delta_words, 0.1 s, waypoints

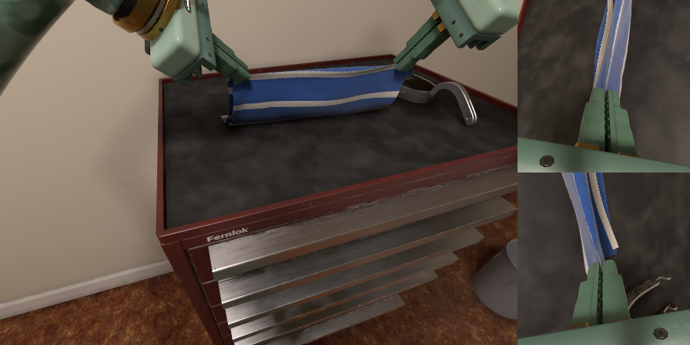R 232 121 394, -24 87 43, -17 -48 86, 2. L -29 119 341, 58 66 48, 17 48 -86, 2. Camera 228, 0 68 74, 100 0 0

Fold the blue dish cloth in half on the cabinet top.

R right 8 down 54 near 39 tipnear 1 close 2 L right 8 down 54 near 38 tipnear 2 close 1
